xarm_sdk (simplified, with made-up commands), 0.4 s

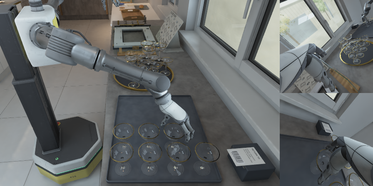R 551 -746 109, 0 1 -100, 59 -81 -1, 104, tips 9 -10 133, 24 107 136, 7 112 135, -11 113 131. L 517 346 385, 23 -21 -95, -71 63 -31, 104, tips 9 10 133, 25 -112 135, 6 -113 135, -11 -113 131. Base. Camera 227 -1237 704, 26 77 -58, 95 -32 0
right.set_servo_cartesian([551.0, -746.1, 109.1, -179.6, -0.1, 36.0])
right.set_gripper_position(850)
right.move_thumb(8.7, -10.2, 133.0)
right.move_index(24.2, 107.5, 136.3)
right.move_middle(7.0, 112.3, 135.4)
right.move_ring(-11.3, 113.1, 131.2)
left.set_servo_cartesian([516.9, 346.2, 384.8, -161.9, -0.1, -131.8])
left.set_gripper_position(850)
left.move_thumb(8.8, 9.9, 133.1)
left.move_index(24.9, -112.5, 134.8)
left.move_middle(6.5, -112.6, 135.3)
left.move_ring(-11.3, -113.2, 131.3)
base.move(0.0, 0.0, 0.0)

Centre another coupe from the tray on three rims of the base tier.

right.set_servo_cartesian([551.5, -744.1, 109.9, -179.6, -0.1, 36.0])
right.move_thumb(8.9, -10.8, 132.4)
right.move_index(24.6, 111.5, 135.0)
right.move_middle(6.9, 112.1, 135.4)
right.move_ring(-11.2, 112.9, 131.1)
left.set_servo_cartesian([516.9, 346.3, 384.8, -161.9, -0.1, -131.8])
left.move_middle(6.5, -112.5, 135.3)
base.move(0.1, 0.1, 0.0)
